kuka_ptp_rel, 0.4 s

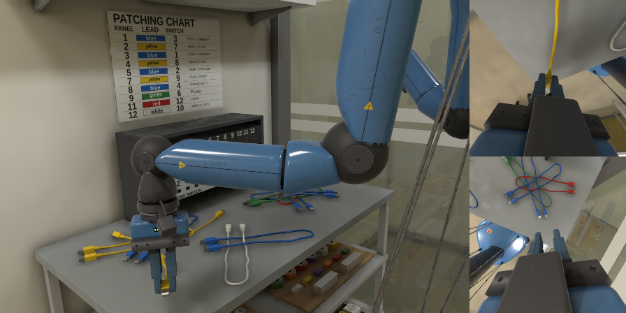R joints 33 -8 136 17 -110 -61, 384 -339 261, 38 7 -92, 56 -81 17, 24. L joints 33 0 94 -5 -96 -72, 366 421 66, -7 5 -100, -62 -78 1, 14. Torso joints 800. Base. Camera -139 761 437, 67 -70 -24, -73 -69 -4

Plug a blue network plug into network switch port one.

L: PTP_REL {A1 1.35, A2 1.85, A3 -10.48, A4 0.01, A5 9.08, A6 -3.85}
L: GRIP(0.4)
